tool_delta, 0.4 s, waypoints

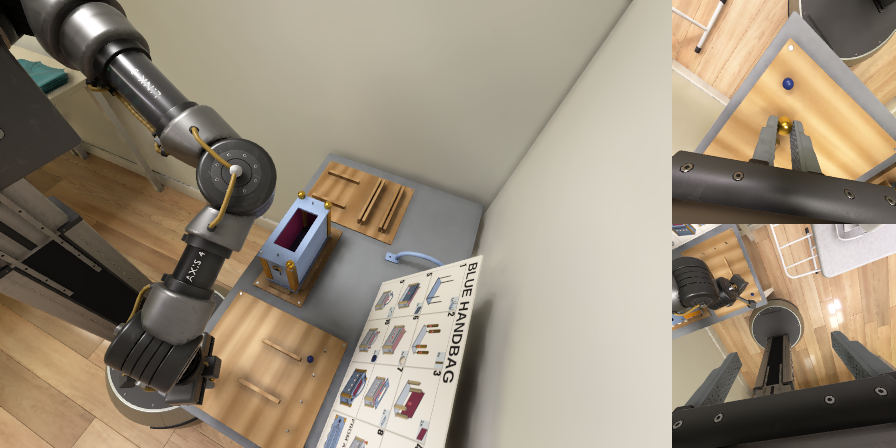R -400 219 2, 0 100 0, -53 0 -85, 110. L -239 683 101, 0 100 -1, -3 1 100, 17. Camera 735, 2 82 57, 100 -2 0

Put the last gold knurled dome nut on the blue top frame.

R500498500500500500500 L461595446499501398483
